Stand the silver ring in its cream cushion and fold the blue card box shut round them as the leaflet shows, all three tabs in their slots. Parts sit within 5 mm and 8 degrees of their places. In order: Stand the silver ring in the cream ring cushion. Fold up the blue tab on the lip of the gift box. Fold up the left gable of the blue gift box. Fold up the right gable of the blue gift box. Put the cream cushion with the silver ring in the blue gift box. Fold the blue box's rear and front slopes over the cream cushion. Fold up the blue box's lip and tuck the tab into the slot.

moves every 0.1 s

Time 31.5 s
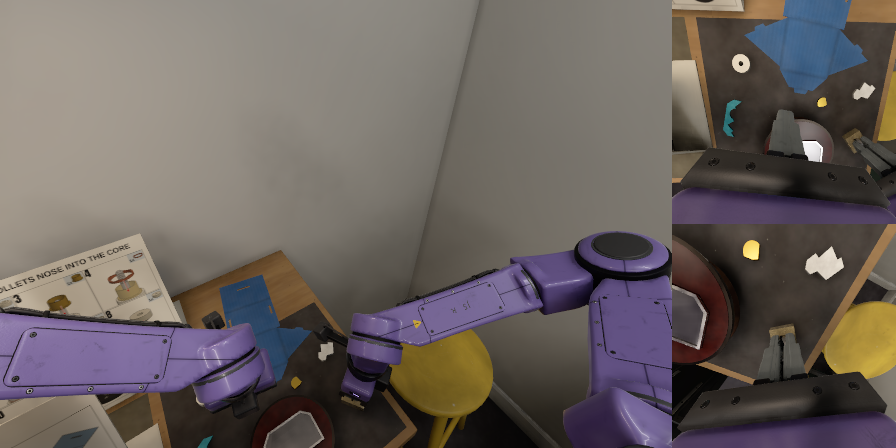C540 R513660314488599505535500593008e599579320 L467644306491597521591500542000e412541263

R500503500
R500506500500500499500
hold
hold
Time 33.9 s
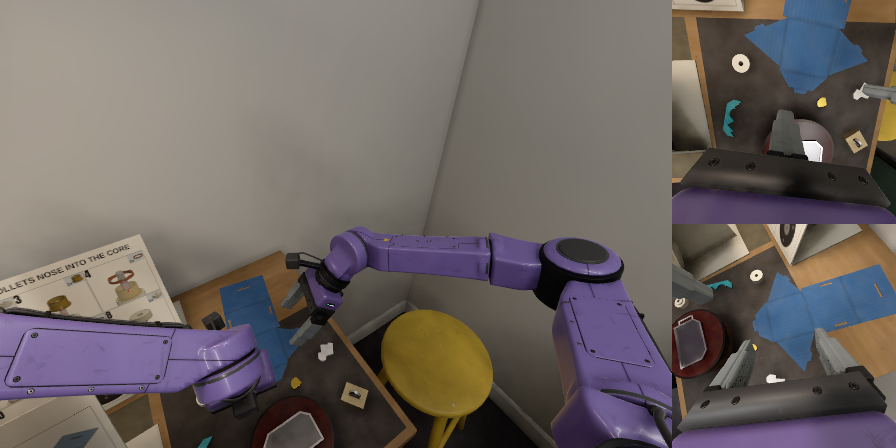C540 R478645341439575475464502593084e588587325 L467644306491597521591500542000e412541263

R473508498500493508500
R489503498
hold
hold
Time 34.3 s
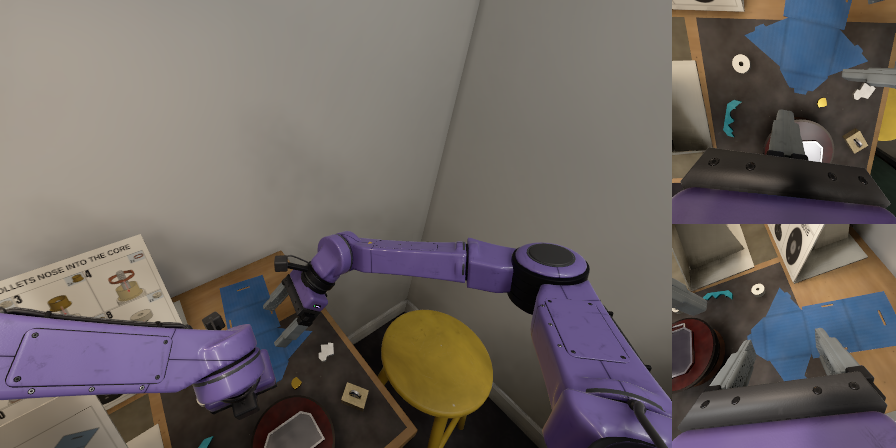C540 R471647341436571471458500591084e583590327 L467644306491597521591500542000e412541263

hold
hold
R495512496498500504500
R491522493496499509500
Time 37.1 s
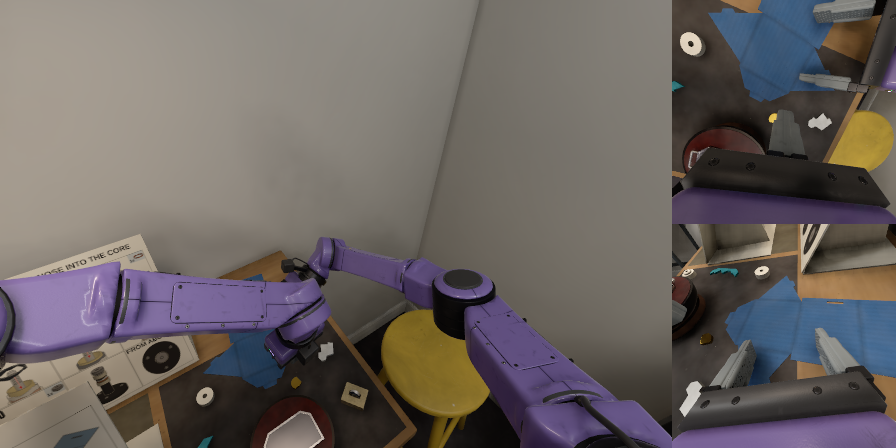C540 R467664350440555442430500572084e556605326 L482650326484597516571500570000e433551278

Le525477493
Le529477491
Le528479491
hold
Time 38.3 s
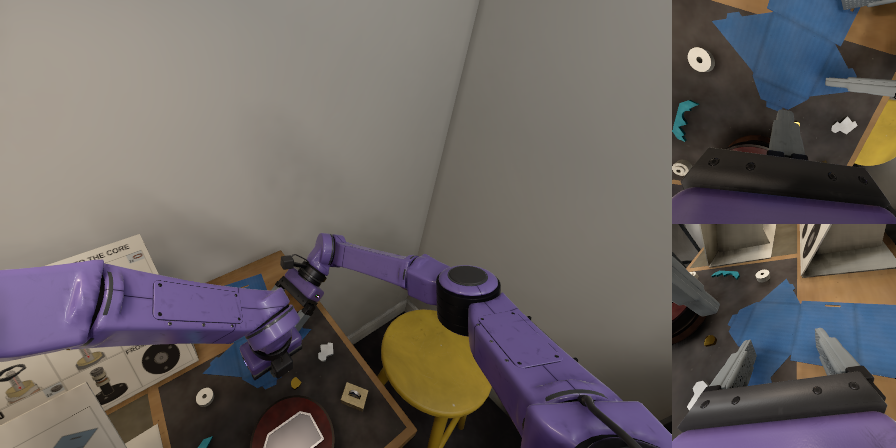C540 R467661350440556443431500572084e557603327 L473656321492599510580501560000e433544274

L465520480491513494500
L470522483493512495500
L477522487495509496500
L486520492497505498500
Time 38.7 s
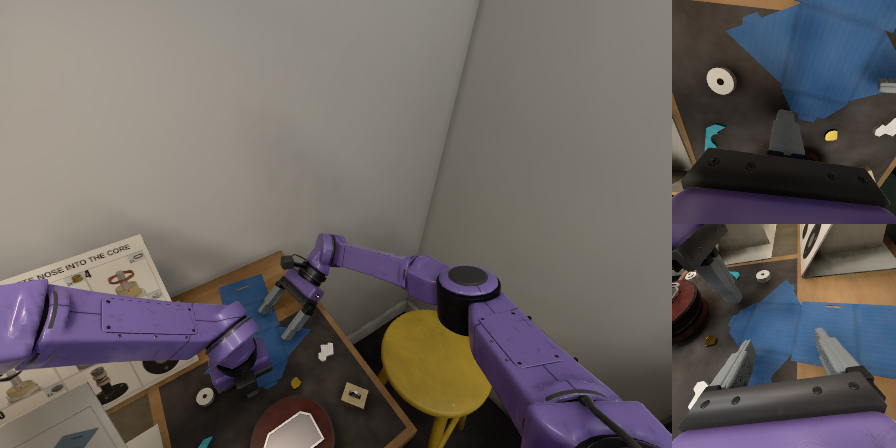C540 R467661350440556443430500572084e557603327 L462664315499600501588500547000e420549272

L494516497
L501511502
L505505506
L509503508500498500500
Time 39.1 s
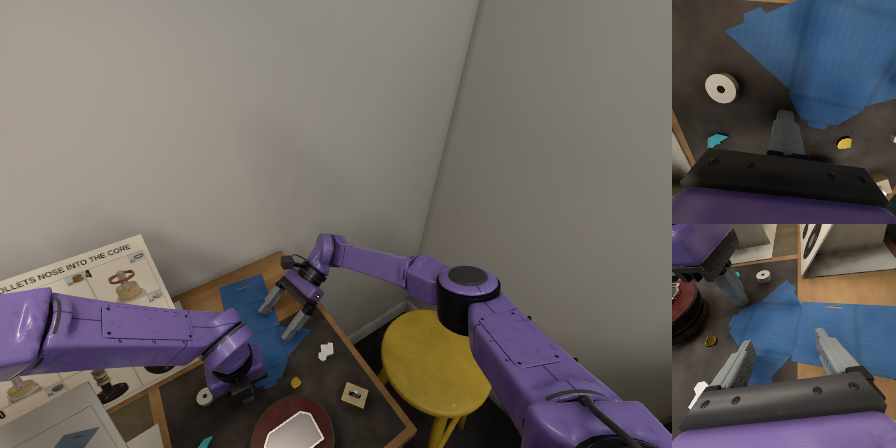C540 R467661351440556443430500572084e557603327 L460668315500600500589500546000e419552274

L512503509500496500500
L514503509500494500500
L516503509500493500500
L518503509500493499500
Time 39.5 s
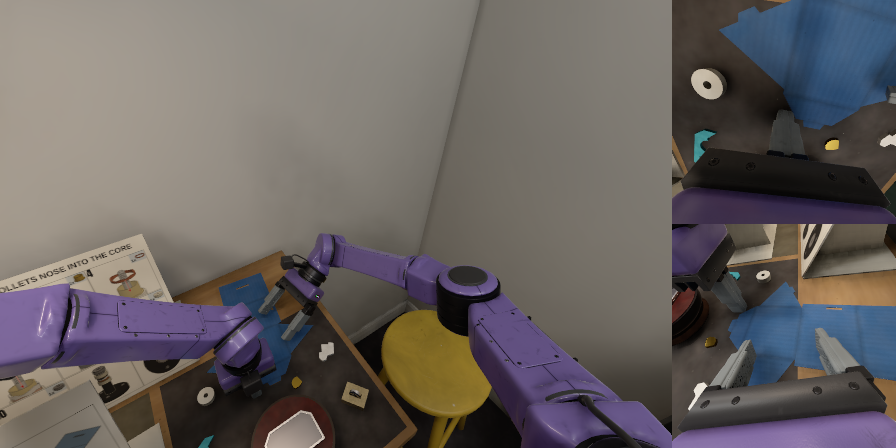C540 R468661351440556443430500572084e557603327 L464668317500600499586501550000e422553276

L500501501500500500514
L500500501500500500505
hold
hold
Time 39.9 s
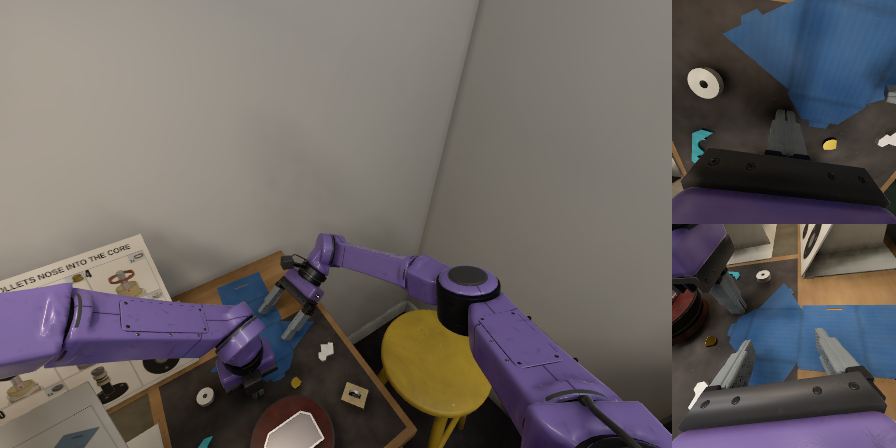C540 R467661350440556442430500572084e557603327 L464668317499600499586501550000e422553276

hold
L500500501
R499500500 L501500502
L502500503
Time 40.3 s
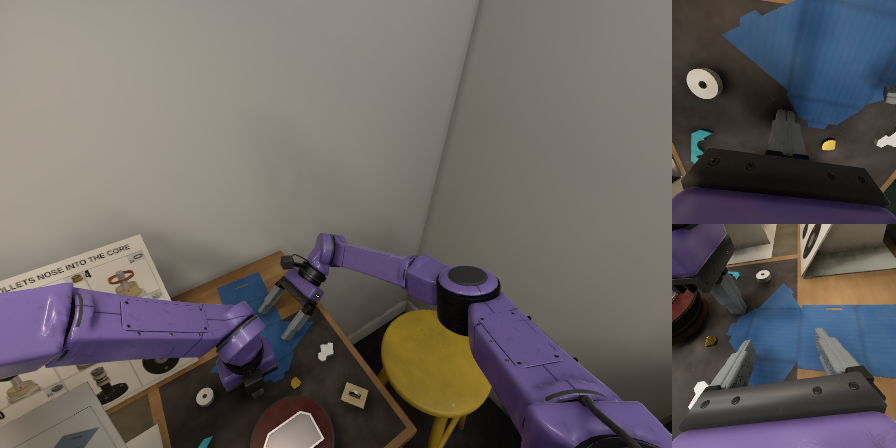C540 R467661350440556443430500572084e557603327 L464668317499600499586501550000e422553276

L503500504
L504500503
L504501503
L503500502
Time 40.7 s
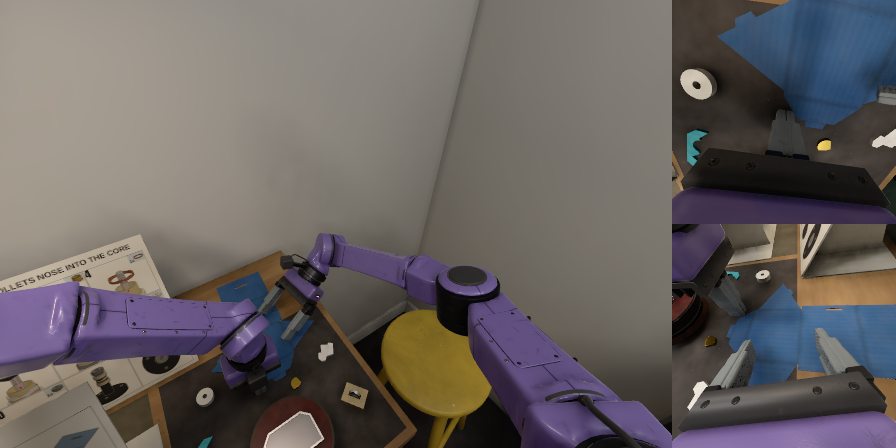C540 R467661350440556442430500572084e557603327 L465668318499600499586501551000e423554276

hold
R501500500
hold
hold
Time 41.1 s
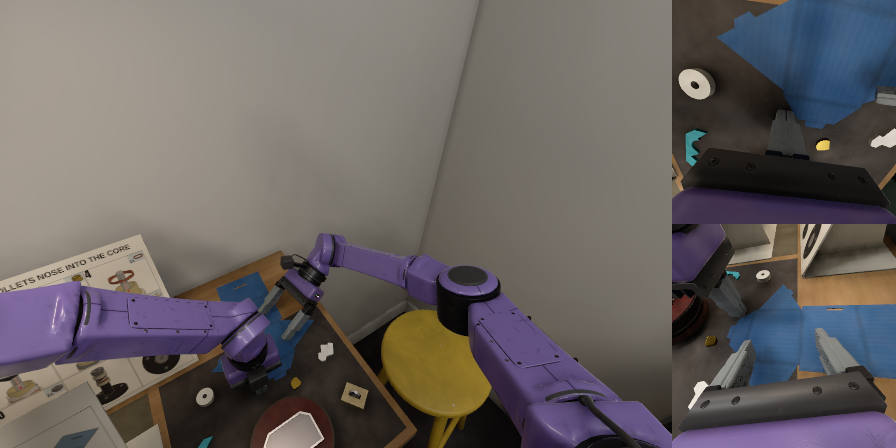C540 R467661350440556442430500572084e557603327 L466668318499600499586501550000e423554276

hold
L503500501500499500500
L505500502500497500500
L508500503500496500500
L508500503500496500500
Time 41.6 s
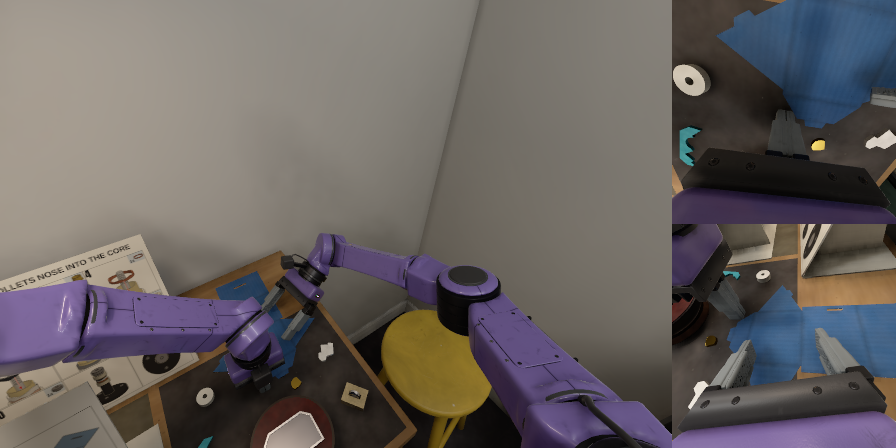C540 R467661350440556442430500572084e557603327 L467668319499600499585501553000e425554277

L508500504500496500500
L508500504500496500500
L507500505500497500500
L506500506500497500500
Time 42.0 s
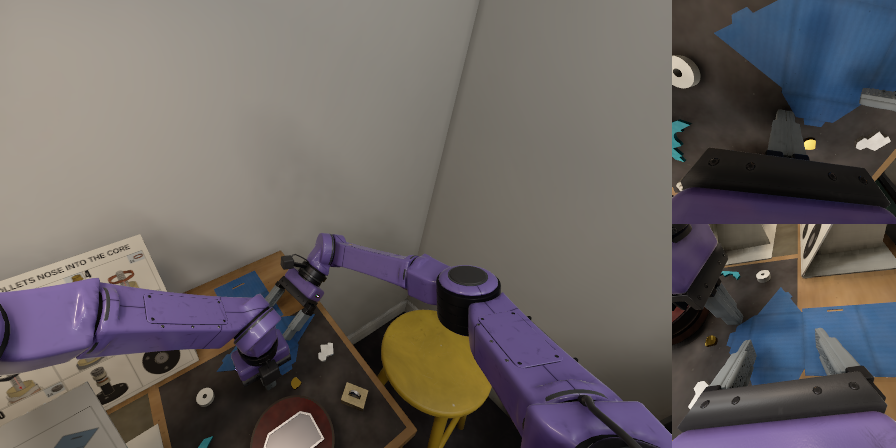C540 R467661350440556442430500572084e557603327 L470668321499600499582501557000e427555278

L506500507500497499500
L505500507500497499500
L503500507500497500500
L502501508501497500500
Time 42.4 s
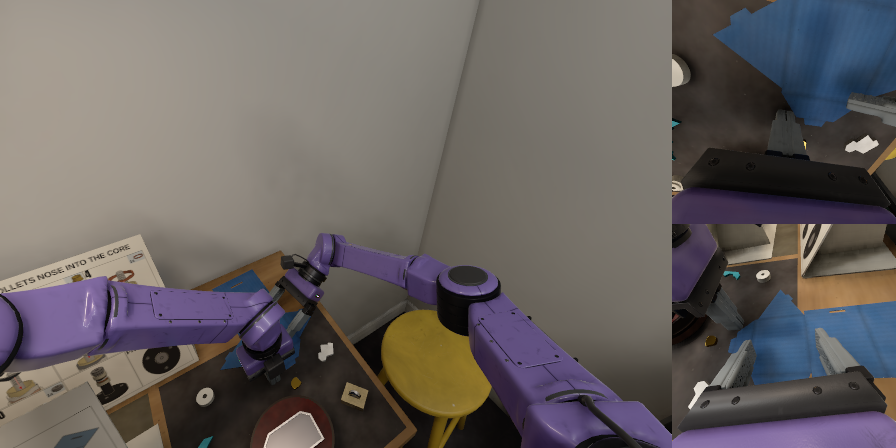C540 R467661350440556442430500572084e557603327 L472668324500600499580501560000e428557279

L500500508
L499500509
L498500509500499500500
L498499508
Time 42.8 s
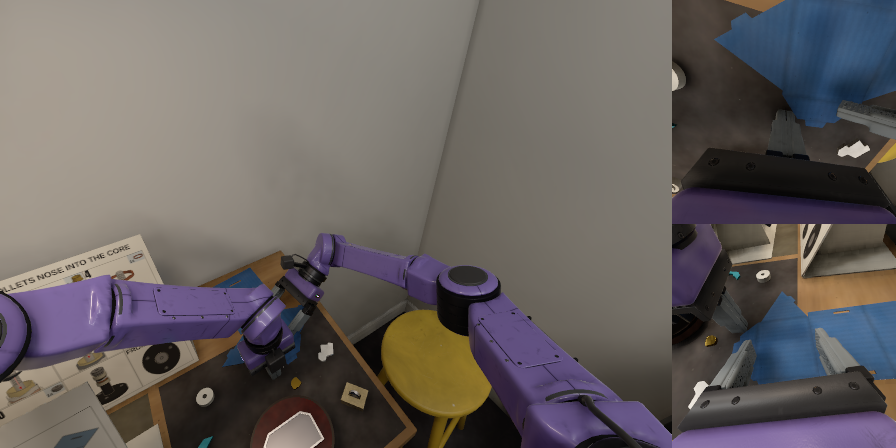C540 R467661350440556442430500572084e557603327 L471668326500600499579501561000e428558279

L498493504500499500500
L501487499500499500500
L511486498
R500500499 L524490500501498500500
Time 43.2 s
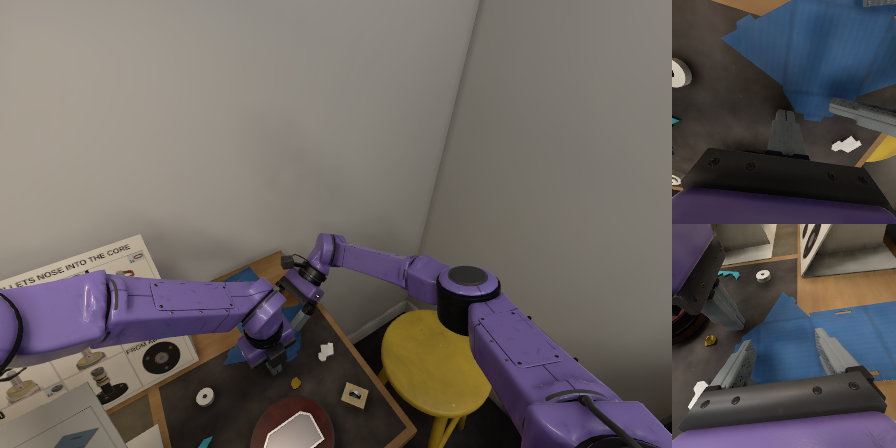C540 R468661350440556442430500572084e557603327 L473664327500600499578500562000e428556279

L533494503501497500500
L535497505
L525499503
L513500501
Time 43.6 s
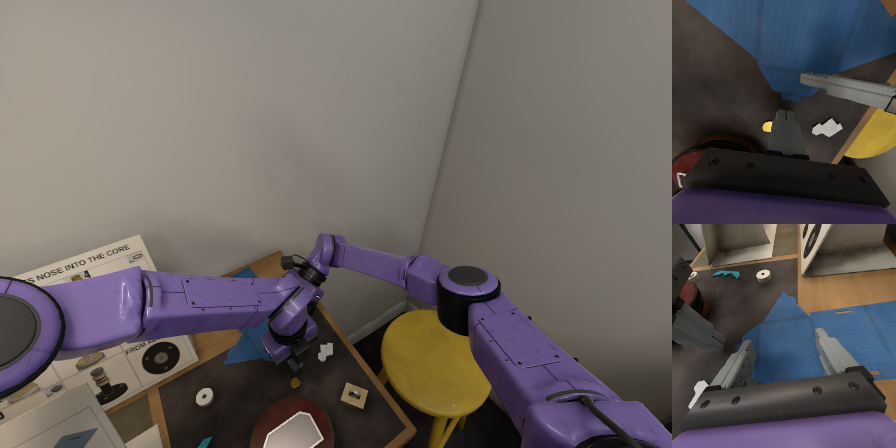C540 R467662350440556442430500572084e557603327 L483663328500600500577500564000e435557280

hold
hold
hold
R506502502500503500500 L500505503500499500500
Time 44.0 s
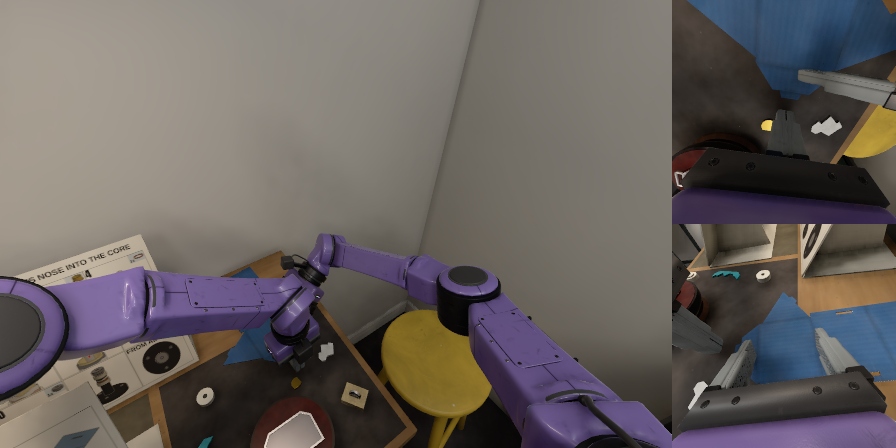C540 R468662350440556443431500572084e557603327 L484663328500600500577500564000e436558281

R510504503500505500500 L500510506500498500500
R510507503500505500500 L499512505e505508503
R505508502 L500510503
R501510501 L500508500
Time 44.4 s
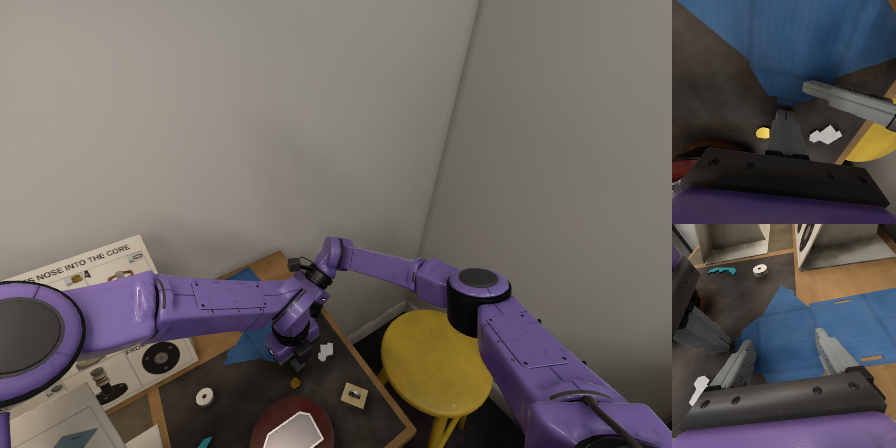C540 R470664351437556446434500575084e561604326 L484667329500600500575500566000e437560282

R500510500 L500507500
R500508499
hold
hold
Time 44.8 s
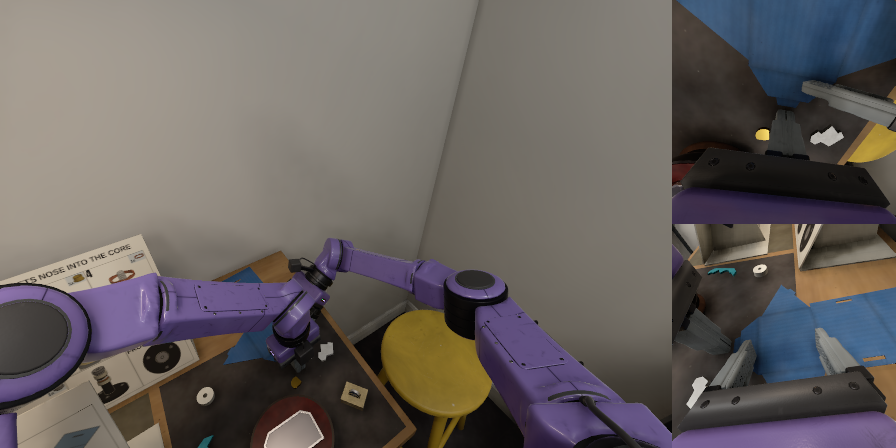C540 R470664352437555445434500575084e560605327 L484668330500600501575500566000e438561283

hold
L498502502
L496502504
L494501506
R500508501 L493501507
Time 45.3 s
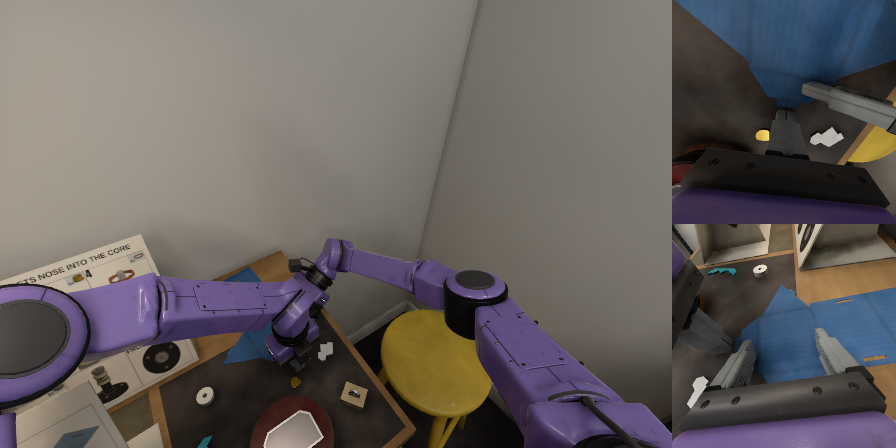C540 R470664352437555445434500575084e560605327 L483668331500600500575500566000e437562283

L495501506
hold
L497499504
L497496504
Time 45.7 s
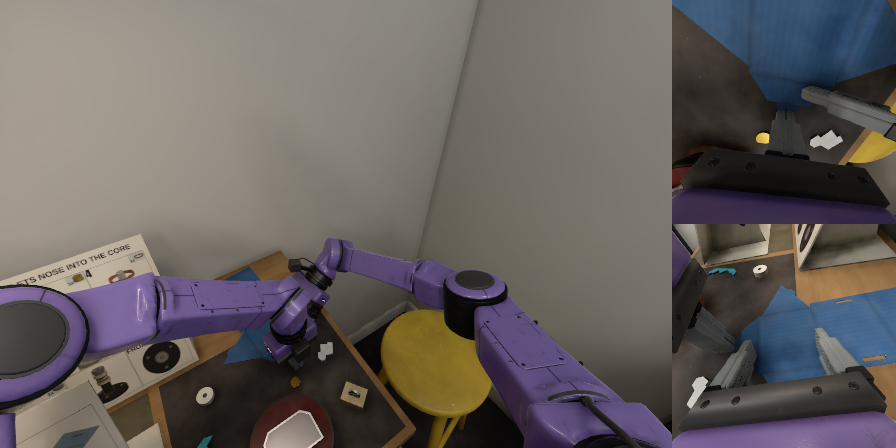C540 R470664352437555445434500575084e560605327 L482668331500600500575500566000e436562283

L497495504
L497496505
L498498504
L498498505
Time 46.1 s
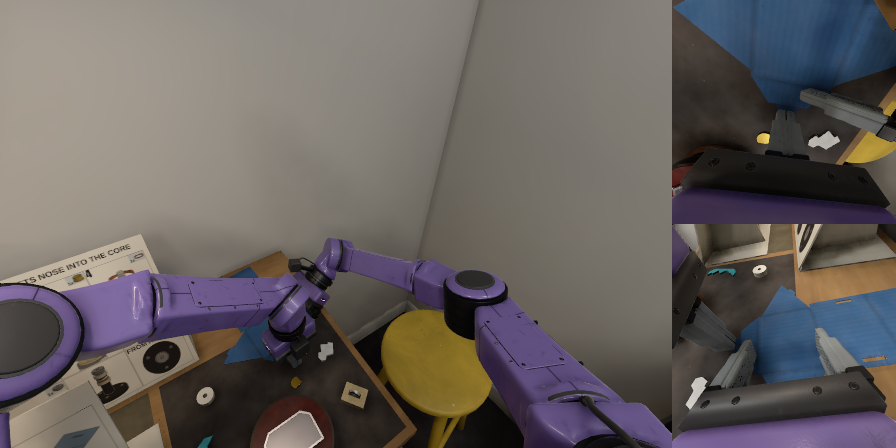C540 R470664352437555445434500575084e560605327 L482666332500600500575500566000e436561282

L497499505
L496500505
L495502505
L495503506
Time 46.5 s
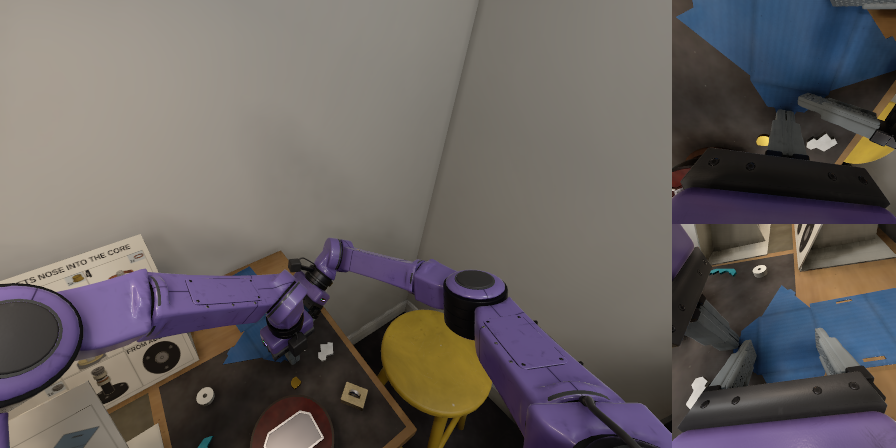C540 R470664352437555445434500575084e560605327 L480666333500600500575500566000e436562282

L495504506
L496505506
hold
hold
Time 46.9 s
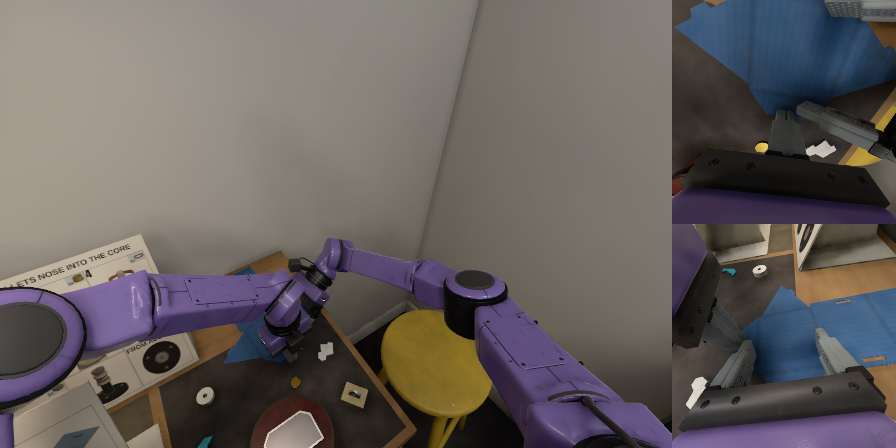C540 R470664352437555445434500575084e560605327 L479667335500600500575500566000e436563283

hold
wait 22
L499502502
hold
hold
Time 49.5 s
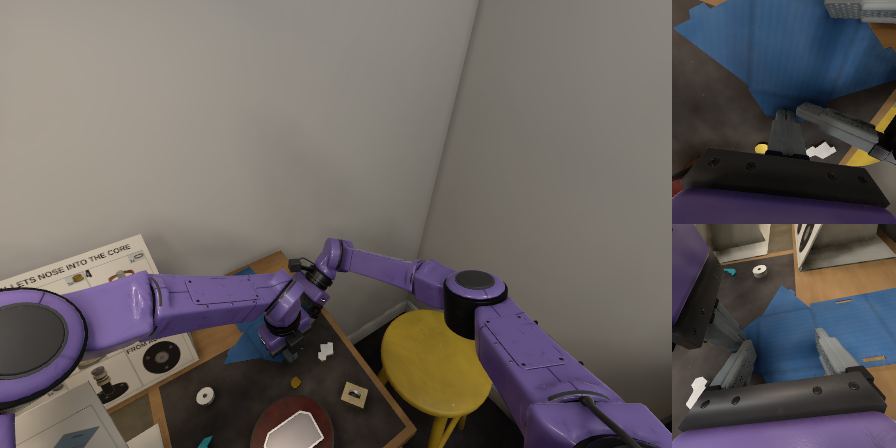C540 R470664352437555445434500575084e560605327 L479667335500600500575500566000e436563283

L499501502
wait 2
R501509500 L502497498
R501510500 L505494495
L510495489
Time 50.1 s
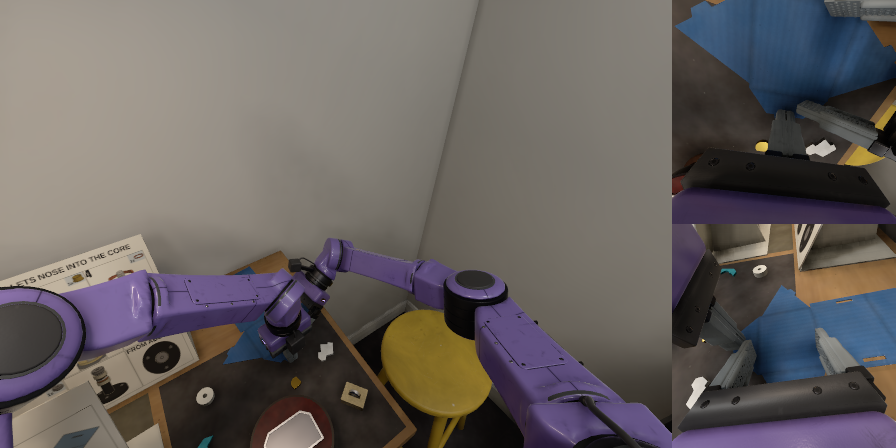C540 R470664352437555445434500575084e560605327 L480666334500600500575500566000e436562283

L512499487
L510505489
L505508496
L500508501
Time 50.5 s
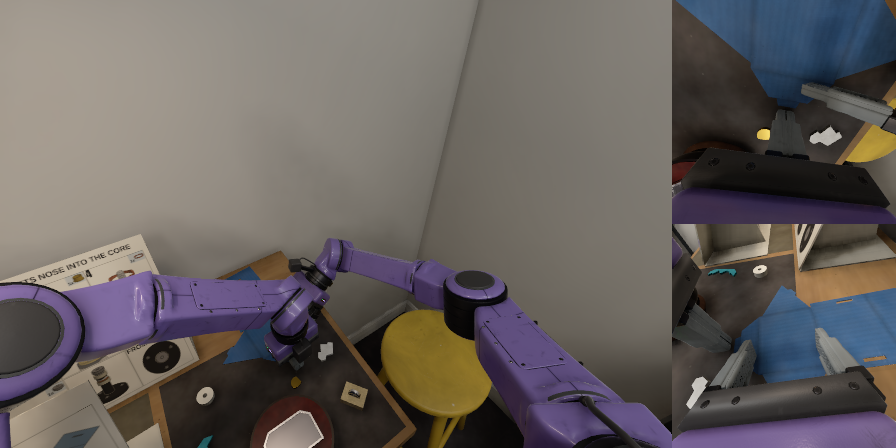C540 R470664352437555445434500575084e560605327 L483667331500600500575500566000e437561283

L497505505
L495502506
L495501507
hold
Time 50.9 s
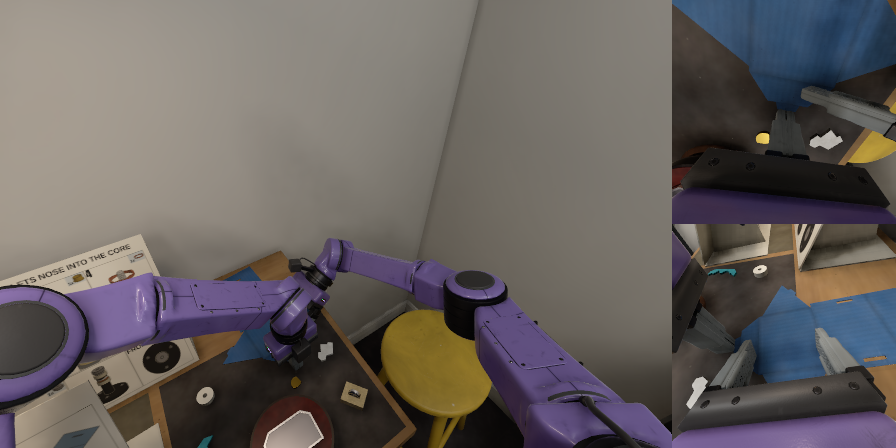C540 R470664352437555445434500575084e560605327 L482668331500600500575500566000e436562283

L496501506
hold
hold
hold
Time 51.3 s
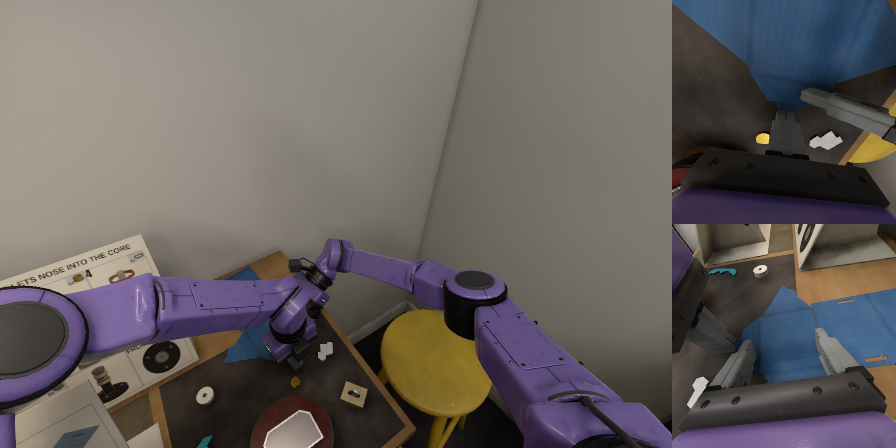C540 R470664352437555445434500575084e560605327 L482668332500600500575500566000e436563283

L497500505
L497499505
L497498505
L497497505
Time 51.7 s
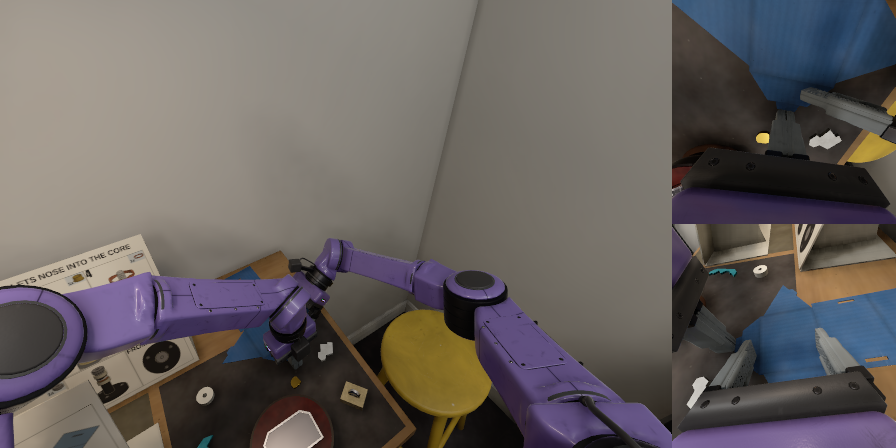C540 R470664352437555445434500575084e560605327 L482667332500600500575500566000e436562283

hold
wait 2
R501510501
hold
hold
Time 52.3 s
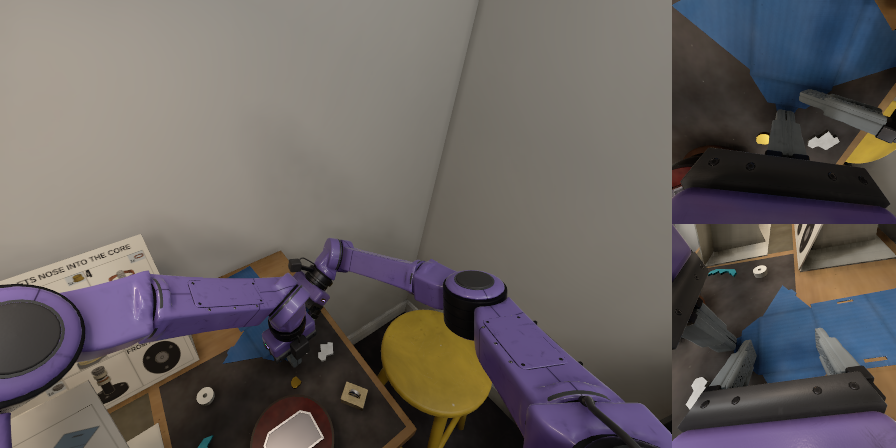C540 R470664352437554445434500575084e560605327 L482667332500600500575500566000e436562283

L502501499
L504502496
L504504496
L502505499
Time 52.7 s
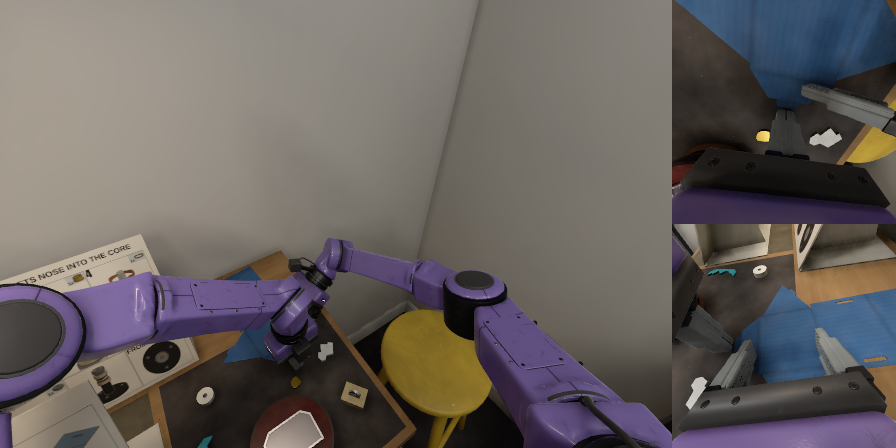C540 R470664352437554445434500575084e560605327 L483667331500600500575500566000e436562283

L498505503
L496503505
L496502505
hold
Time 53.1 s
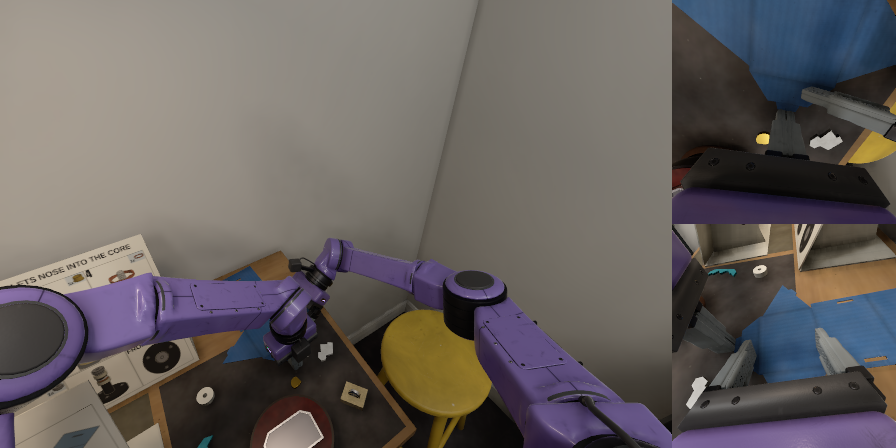C540 R470664352437555445434500575084e560605327 L482668332500600500575500566000e436562283

hold
L498499504
L498497504
L498496504
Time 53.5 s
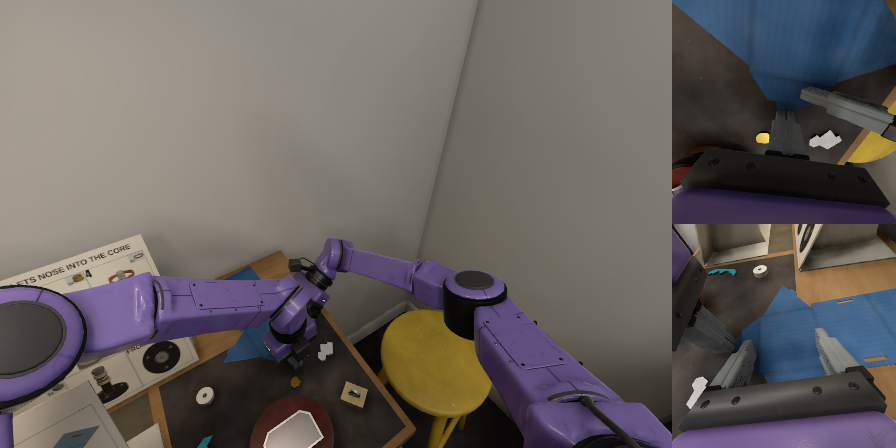C540 R470664352437555445434500575084e560605327 L482667332500600500575500566000e436562283

hold
hold
hold
L498495500500487499507e501492498
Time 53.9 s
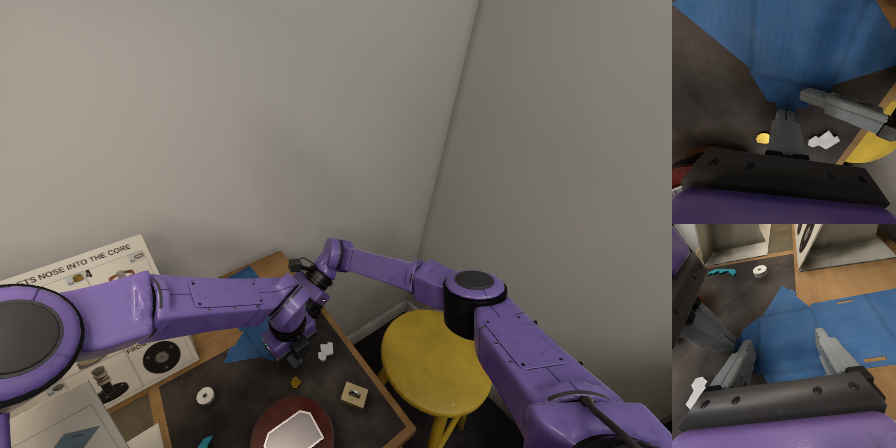C540 R470664352437554445434500575084e560605327 L482666332500600500575500566000e436562283

L496490499500472499509
L493490499500459500500
L490494499499453500506
L489497500499450500500
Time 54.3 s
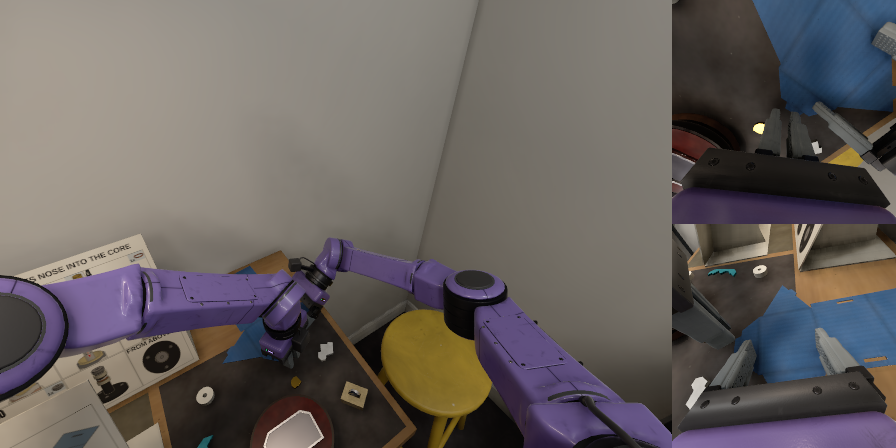C540 R470664352437554445434500575084e560605327 L479663331500600501535499594014e436557281

L489498502500449500517
L489499506501449500500e505491498
L489500509501449500524
L489500513501449500500
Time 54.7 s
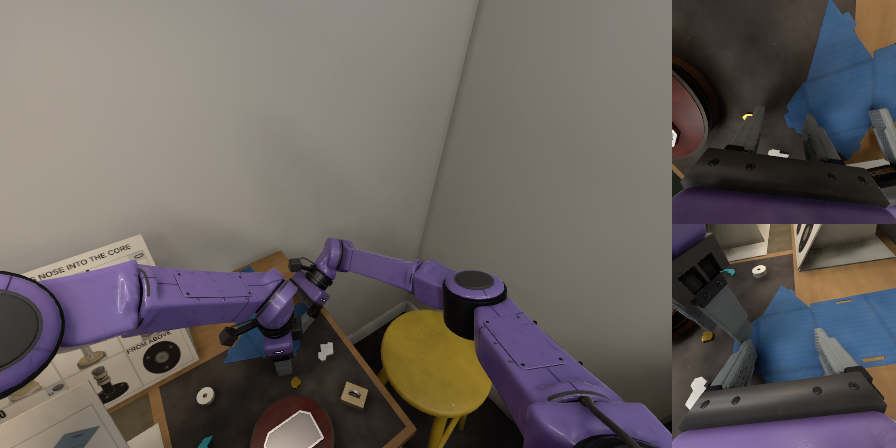C540 R470664352436555445435500576083e560605327 L477663332500600501474499596053e437554281

L489502517502452501506
L489507522502462502500
L490512524502474503500
R506510496 L488517523502485503500
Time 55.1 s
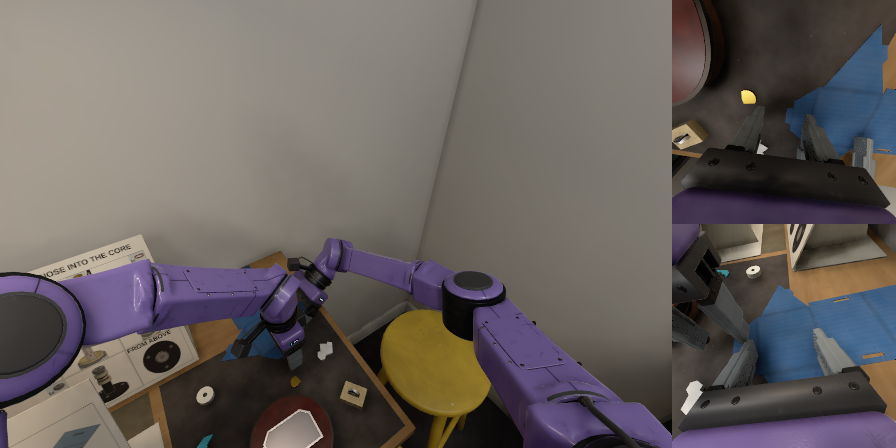C540 R468665355435556449438499578079e559606328 L478663335501600501438500578053e439556283

R498502502499499500500 L498502502500502500500
L499500500499507499500
L499499501499506499497
hold
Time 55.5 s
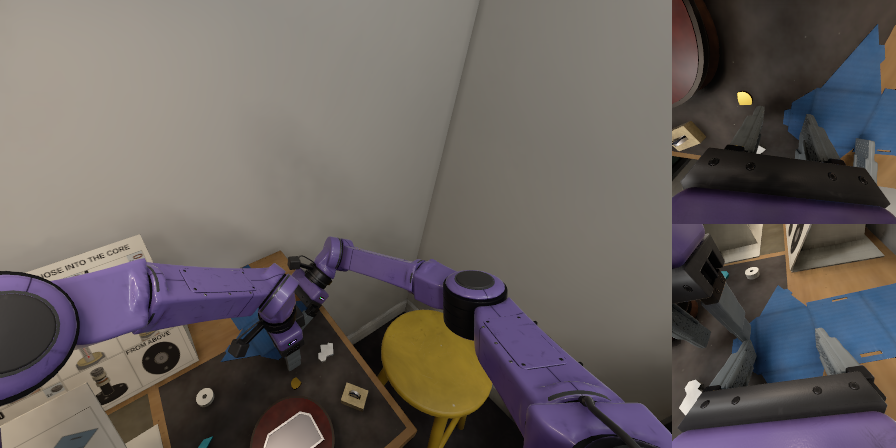C540 R469664353435555447437500578084e560605326 L478663333501600500441501581054e439555280

hold
L495497499501499500506
L488494500501498501500
R499505499 L484496508502496502500
